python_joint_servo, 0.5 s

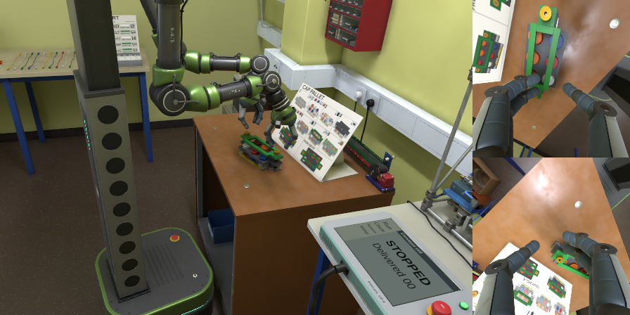R joints 1 -11 106 -25 -67 -133, 444 -260 190, -1 6 -100, -73 68 4, 36, tips 0 -27 146, 12 26 147, -12 26 147. L joints -31 14 77 26 -111 49, 451 -44 180, 15 -2 -99, -96 -24 -14, 35, tips 0 27 146, 12 -25 146, -12 -26 147. Torso joints 793. Base. Camera -277 -1238 826, 42 76 -50, 88 -47 4
right.servo_j([0.009, -0.186, 1.859, -0.440, -1.175, -2.316])
right.gripper.move(0.036)
right.move_thumb(0.000, -0.027, 0.146)
right.move_index(0.012, 0.026, 0.147)
right.move_middle(-0.012, 0.026, 0.147)
left.servo_j([-0.540, 0.248, 1.346, 0.451, -1.945, 0.852])
left.gripper.move(0.035)
left.move_thumb(0.000, 0.027, 0.146)
left.move_index(0.012, -0.025, 0.146)
left.move_middle(-0.012, -0.026, 0.147)
torso.move(0.793)
base.move(0.000, 0.000, 0.000)

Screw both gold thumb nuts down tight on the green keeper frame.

right.servo_j([-0.122, -0.085, 1.650, -0.316, -0.959, -2.595])
right.move_index(0.012, 0.026, 0.146)
right.move_middle(-0.012, 0.026, 0.146)
left.servo_j([-0.438, 0.299, 1.233, 0.614, -1.880, 1.186])
left.move_index(0.012, -0.026, 0.146)
left.move_middle(-0.012, -0.025, 0.147)
